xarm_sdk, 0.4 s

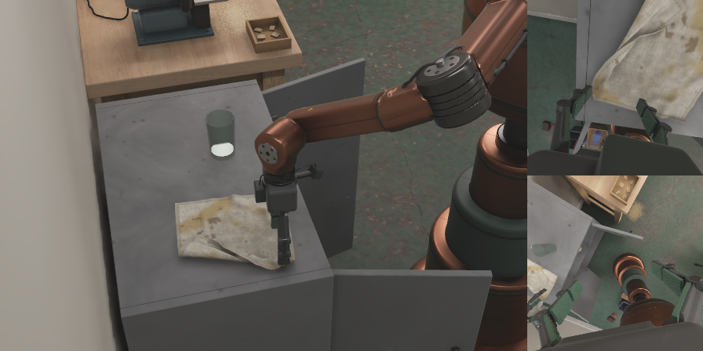R 502 94 1326, 0 0 -100, 0 -100 0, 138. L 310 707 938, -1 1 -100, 63 -78 -2, 98. Camera -309 1710 2177, 41 -62 -67, -85 -53 -3
right.set_servo_cartesian([501.7, 94.2, 1326.1, -180.0, 0.1, 0.0])
right.set_gripper_position(850)
left.set_servo_cartesian([310.1, 707.4, 938.3, -179.1, -0.3, 38.7])
left.set_gripper_position(607)

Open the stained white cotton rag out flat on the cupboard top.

right.set_servo_cartesian([501.7, 94.3, 1326.0, -179.9, 0.1, 0.0])
left.set_servo_cartesian([304.5, 722.6, 959.2, -179.3, 0.2, 34.4])
left.set_gripper_position(416)
